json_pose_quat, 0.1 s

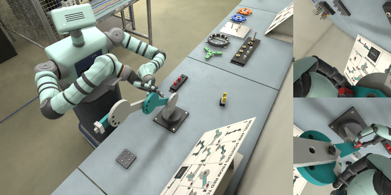R 663 -13 303, 96 28 0, -14 48 -87, 3, tips 12 32 104, 18 47 105, 4 47 105. L 640 67 151, 99 13 -2, -13 99 0, 8, tips 13 -28 105, 18 -48 106, 3 -50 105. Base. Camera 1019 -381 831, -49 45 -75, 72 69 -6
{"right": {"position": [0.663, -0.013, 0.303], "rotation": [0.655, -0.437, 0.557, -0.264], "gripper": 0.003, "thumb": [0.012, 0.032, 0.104], "index": [0.018, 0.047, 0.105], "middle": [0.004, 0.047, 0.105]}, "left": {"position": [0.640, 0.067, 0.151], "rotation": [0.697, -0.045, 0.714, 0.044], "gripper": 0.008, "thumb": [0.013, -0.028, 0.105], "index": [0.018, -0.048, 0.106], "middle": [0.003, -0.050, 0.105]}, "base": [0.000, 0.000, 0.000]}

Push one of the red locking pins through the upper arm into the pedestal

{"right": {"position": [0.664, -0.014, 0.301], "rotation": [0.655, -0.437, 0.558, -0.264], "gripper": 0.004, "index": [0.018, 0.049, 0.106], "middle": [0.004, 0.046, 0.105]}, "left": {"position": [0.642, 0.067, 0.152], "gripper": 0.000, "thumb": [0.014, -0.040, 0.101], "index": [0.017, -0.041, 0.103], "middle": [0.003, -0.047, 0.104]}}
